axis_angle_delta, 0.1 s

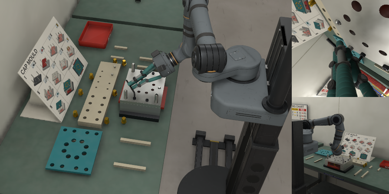R 493 -56 124, 77 40 -50, -42 -27 -87, 12. Base. Camera 275 1214 1304, 9 -71 -70, -99 -16 4

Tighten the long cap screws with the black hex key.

position: 0.1 0.0 0.1; rotation: 0.10 0.12 0.99 3.3; gripper: 0.0
base: 0.0 0.0 0.0
